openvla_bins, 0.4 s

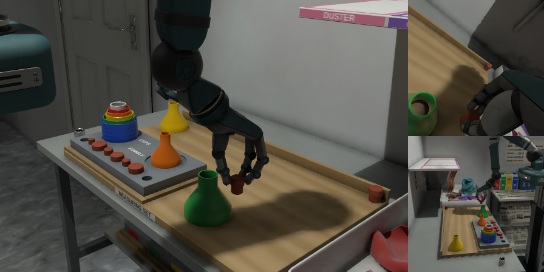R 56 69 773, -1 93 37, 92 -14 38, 18, tips 15 30 124, 21 61 125, 4 64 125. Base. Camera 477, 1 -93 -37

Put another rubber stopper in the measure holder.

94 102 151 128 101 117 6 128 129 127 128 126 128 129 127 128 128 128 128
